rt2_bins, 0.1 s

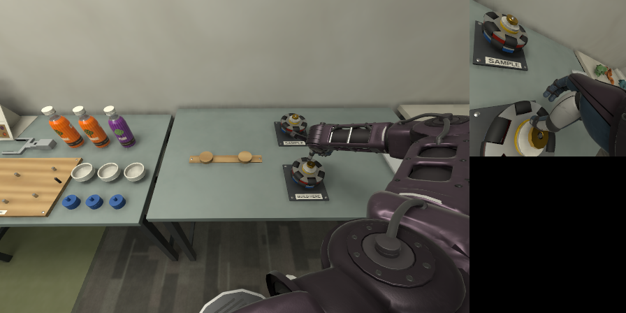R 380 -548 109, 0 0 -100, 24 -97 0, 41, tips 19 14 105, 20 67 105, 5 68 105, -8 34 55, -18 33 50. Base. Head -31 50. Camera 118 -43 689, 55 -33 -77, -51 -86 0

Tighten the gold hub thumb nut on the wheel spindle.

0 123 128 128 128 128 128 141 128 128 128 128 128 128 128 128 128 128 128 128 128 128 128 128 128 128 128 128
